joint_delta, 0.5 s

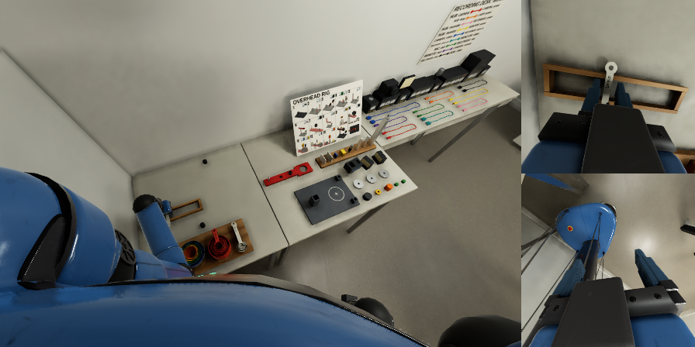R joints -1 -55 144 0 -89 1, 123 -215 174, 0 0 -100, 0 -100 0, 94. L joints 48 -2 86 4 -70 -15, 352 502 31, 21 15 -97, 57 -82 0, 29. Torso joints 835. Base. Head 12 58. Camera 98 15 927, 52 11 -85, 21 -98 0

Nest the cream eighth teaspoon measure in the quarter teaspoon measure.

R499500500500500501500 L501499502500499499478 B500500500
